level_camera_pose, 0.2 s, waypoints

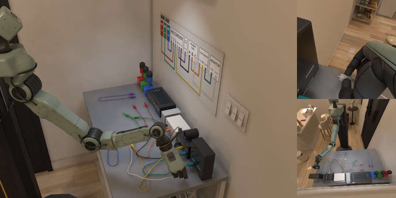R 161 1036 985, 34 92 20, 25 12 -96, 0, tips 22 42 129, 24 67 132, 8 54 76, -14 51 68. Base. Camera 1894, -1 52 85, 100 1 0
R540759496534592520525512404000t500500500i500500500m500500500r500500500 B500500500

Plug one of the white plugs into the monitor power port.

R546763499534592520525511404001t503517491i504482489r500499501
